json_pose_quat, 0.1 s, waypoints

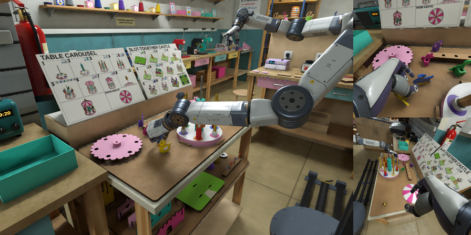R 652 -161 362, -33 20 -92, 51 86 1, 21, tips 15 22 124, 15 72 125, 6 43 74, -10 41 66, -21 39 59. L 642 486 52, 25 -44 -86, -87 -48 -1, 11, tips 15 -28 124, 15 -66 125, 6 -43 74, -10 -40 66, -21 -39 59. Base. Camera 103 1052 471, 57 -72 -39, -78 -62 0
{"right": {"position": [0.652, -0.161, 0.362], "rotation": [0.188, -0.256, -0.947, -0.057], "gripper": 0.021, "thumb": [0.015, 0.022, 0.124], "index": [0.015, 0.072, 0.125], "middle": [0.006, 0.043, 0.074], "ring": [-0.010, 0.041, 0.066], "little": [-0.021, 0.039, 0.059]}, "left": {"position": [0.642, 0.486, 0.052], "rotation": [0.130, 0.831, -0.491, 0.226], "gripper": 0.011, "thumb": [0.015, -0.028, 0.124], "index": [0.015, -0.066, 0.125], "middle": [0.006, -0.043, 0.074], "ring": [-0.010, -0.040, 0.066], "little": [-0.021, -0.039, 0.059]}, "base": [0.000, 0.000, 0.000]}

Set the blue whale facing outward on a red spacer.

{"right": {"position": [0.652, -0.161, 0.363], "rotation": [0.191, -0.255, -0.946, -0.060], "thumb": [0.015, 0.021, 0.124], "middle": [0.006, 0.044, 0.074], "little": [-0.022, 0.039, 0.059]}, "left": {"position": [0.644, 0.483, 0.047], "rotation": [0.131, 0.829, -0.495, 0.225], "gripper": 0.012, "index": [0.016, -0.066, 0.125], "middle": [0.006, -0.043, 0.075], "little": [-0.021, -0.039, 0.060]}, "base": [0.000, -0.001, -0.001]}
